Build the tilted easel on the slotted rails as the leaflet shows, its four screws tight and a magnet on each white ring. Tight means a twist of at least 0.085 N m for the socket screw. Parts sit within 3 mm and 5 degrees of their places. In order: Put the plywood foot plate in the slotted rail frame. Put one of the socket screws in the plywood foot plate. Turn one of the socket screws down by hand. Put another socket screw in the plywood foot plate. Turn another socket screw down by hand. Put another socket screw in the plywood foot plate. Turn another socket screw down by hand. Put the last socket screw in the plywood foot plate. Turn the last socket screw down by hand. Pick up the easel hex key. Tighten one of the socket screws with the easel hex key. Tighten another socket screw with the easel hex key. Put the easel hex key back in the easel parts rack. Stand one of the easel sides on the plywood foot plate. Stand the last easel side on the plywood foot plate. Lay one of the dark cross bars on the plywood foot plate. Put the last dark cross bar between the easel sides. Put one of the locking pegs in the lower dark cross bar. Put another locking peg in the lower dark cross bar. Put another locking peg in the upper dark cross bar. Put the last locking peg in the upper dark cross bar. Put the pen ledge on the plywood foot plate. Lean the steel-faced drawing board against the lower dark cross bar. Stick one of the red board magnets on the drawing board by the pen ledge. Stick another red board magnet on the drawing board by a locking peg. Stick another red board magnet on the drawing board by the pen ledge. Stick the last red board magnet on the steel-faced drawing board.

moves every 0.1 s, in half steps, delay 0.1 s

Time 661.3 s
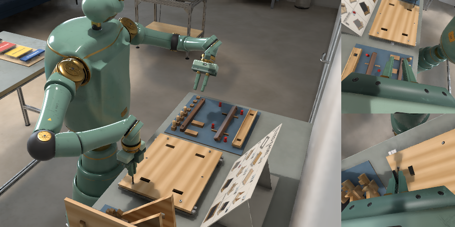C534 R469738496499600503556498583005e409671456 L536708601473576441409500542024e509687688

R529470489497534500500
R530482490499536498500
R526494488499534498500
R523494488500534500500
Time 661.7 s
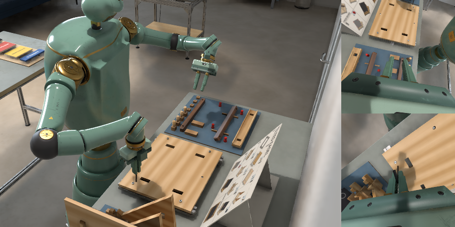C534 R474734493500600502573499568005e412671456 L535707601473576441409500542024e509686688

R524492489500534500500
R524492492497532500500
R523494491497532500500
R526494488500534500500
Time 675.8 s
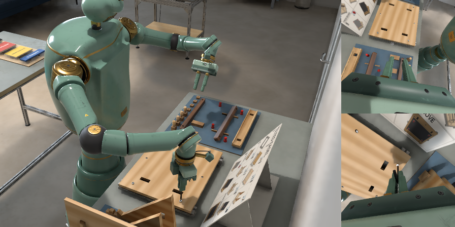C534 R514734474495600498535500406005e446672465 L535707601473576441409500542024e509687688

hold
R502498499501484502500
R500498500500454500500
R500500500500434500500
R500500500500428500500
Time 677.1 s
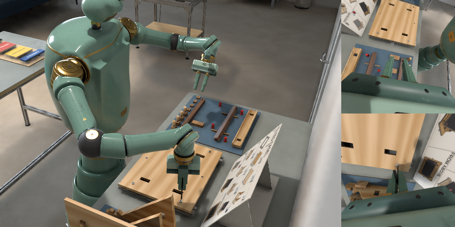C534 R515734474500600494600500502005e444677465 L535708601473576441409500542024e509687688

R500500500500444500500
R500500500500472500500
hold
R498498501
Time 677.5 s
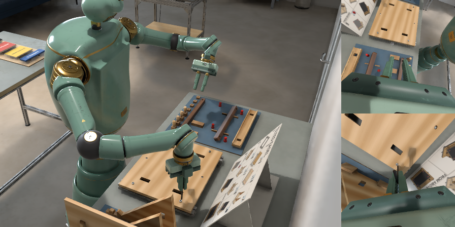C534 R516734474502600495591500541005e443678465 L535707601473576441409500542024e509687688

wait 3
R500500500
R500502500
R498504501
R498506501
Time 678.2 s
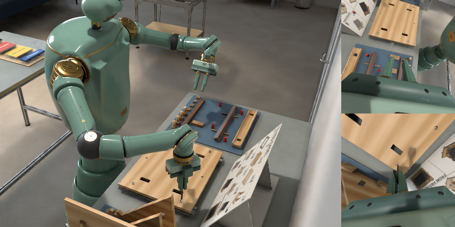C534 R516734474502600495591500541005e443678465 L535708601473576441409500542024e509687688

R500506500
R500504500
R500504500
R498504501
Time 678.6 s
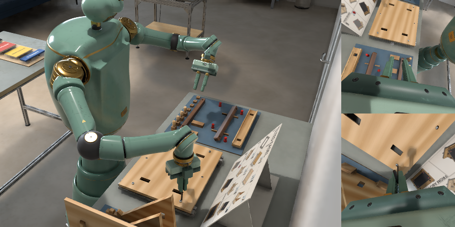C534 R516735474502600495591500541005e443679466 L535708601473576441409500542024e509687688

R498504501
R499504498
R499504498
R499504498
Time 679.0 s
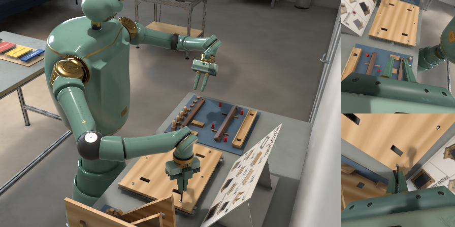C534 R516736474502600495591500541005e443679466 L535707601473576441409500542024e509687688

R499506498
hold
R499504498
hold
R500500500
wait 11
R500502500
hold
R500504500500504500500
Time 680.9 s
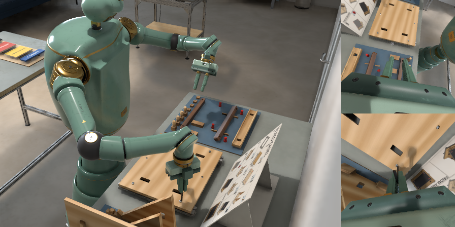C534 R516736474502600495591500541005e443679466 L535707601473576441409500542024e509687688

R500504500500510500500
R498504501500514500500
R498502501500516500500
R498504501500518500500
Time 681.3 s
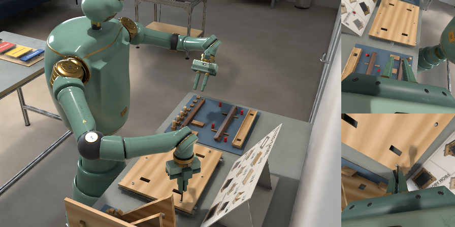C534 R516736474502600494594500534005e443679466 L535708601473576441409500542024e509687688

R498504501500518500500
R497502500500516500500
R499504498501516502500
R499504498501518502500
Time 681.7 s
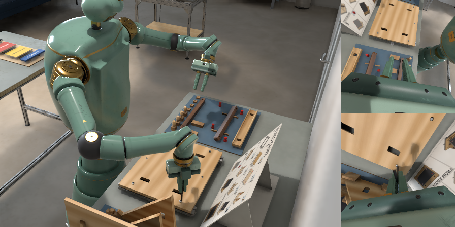C534 R515736474501600494597500522005e443679466 L535708601473576441409500542024e509687688

R500502500500518500500
R500504500500516500500
R498504501500516500500
R498504501500518500500
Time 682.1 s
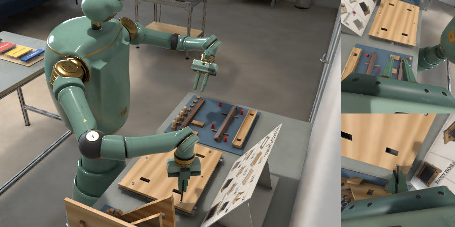C534 R516736474500600495599500510005e444678466 L535707601473576441409500542024e509687688

R498504501500518500500
R498504501500516500500
R498502501500516500500
R498504501500518500500
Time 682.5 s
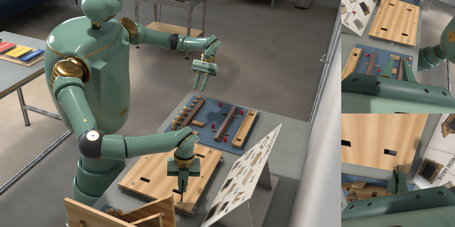C534 R515736474500600494600500498005e444678466 L535707601473576441409500542024e509687688

R498504501500518500500
R498502501500516500500
R500502500501516502500
R500504500501518502500
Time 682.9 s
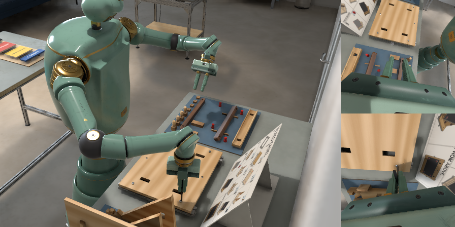C534 R515736474499600494599500486005e444678466 L535708601473576441409500542024e509687688

R498504501500518500500
R498504501500516500500
R498504501500516500500
R498504501500518500500
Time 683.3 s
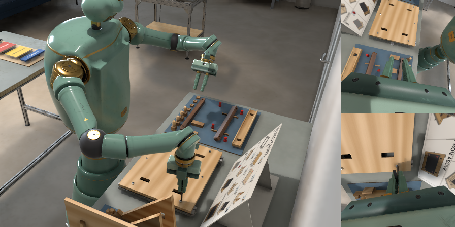C534 R515736474498600494597500474005e445677466 L535707601473576441409500542024e509687688

R498504501500518500500
R500504500501518502500
R500504500501516502500
R498504501500516500500
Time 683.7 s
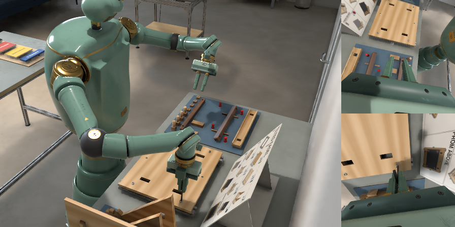C534 R515736474497600495592501462005e445677466 L535707601473576441409500542024e509687688

R498504501499516498500
R498502501500518500500
R500502500501518502500
R498504501500516500500
